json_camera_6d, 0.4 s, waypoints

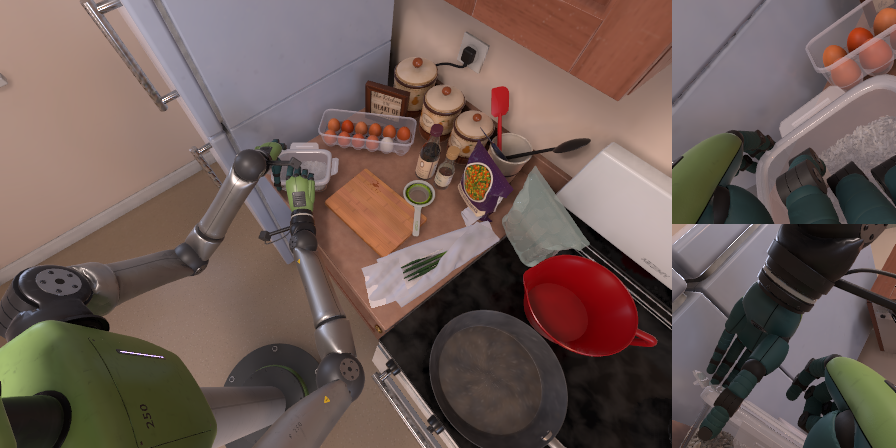R -114 -139 930, -3 -54 84, -10 -84 -54, 44, tips 15 5 118, 15 86 118, 6 44 74, -10 40 66, -22 39 60. L -166 -168 969, 9 35 93, -3 94 -35, 96, tips 15 19 119, 20 -117 118, 4 -112 122, -13 -109 121, -28 -106 101. Camera 830, -8 -45 -89
{"right": {"position": [-0.114, -0.139, 0.930], "rotation": [-0.995, 0.098, 0.032, -0.100, -0.836, -0.539], "gripper": 0.044, "thumb": [0.015, 0.005, 0.118], "index": [0.015, 0.086, 0.118], "middle": [0.006, 0.044, 0.074], "ring": [-0.010, 0.040, 0.066], "little": [-0.022, 0.039, 0.060]}, "left": {"position": [-0.166, -0.168, 0.969], "rotation": [0.995, 0.000, -0.095, -0.033, 0.936, -0.351], "gripper": 0.096, "thumb": [0.015, 0.019, 0.119], "index": [0.020, -0.117, 0.118], "middle": [0.004, -0.112, 0.122], "ring": [-0.013, -0.109, 0.121], "little": [-0.028, -0.106, 0.101]}}

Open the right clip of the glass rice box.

{"right": {"position": [-0.116, -0.129, 0.914], "rotation": [-0.995, 0.098, 0.032, -0.100, -0.834, -0.542], "gripper": 0.039, "thumb": [0.015, 0.011, 0.117], "index": [0.015, 0.086, 0.118], "middle": [0.006, 0.043, 0.073], "ring": [-0.010, 0.040, 0.066], "little": [-0.021, 0.039, 0.060]}, "left": {"position": [-0.166, -0.166, 0.972], "rotation": [0.996, 0.001, -0.093, -0.034, 0.935, -0.354], "gripper": 0.096, "thumb": [0.014, 0.018, 0.119], "index": [0.020, -0.110, 0.122], "middle": [0.005, -0.111, 0.122], "ring": [-0.013, -0.109, 0.121], "little": [-0.028, -0.106, 0.101]}}
